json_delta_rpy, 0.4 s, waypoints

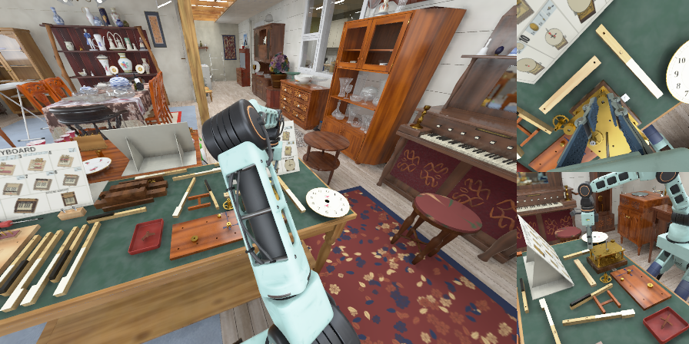R 560 -169 119, 0 0 -100, -50 -86 0, 23. Base. Camera 2 103 603, 76 -30 -58, -37 -93 0

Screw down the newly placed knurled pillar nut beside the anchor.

{"arm": {"position": {"x": -0.1, "y": -0.5, "z": 0.4}, "rotation": {"roll": -0.2, "pitch": 0.2, "yaw": 0.0}, "grip": 0.27}, "base": {"forward": -0.5, "left": 0.1, "turn_left": 0.0}}
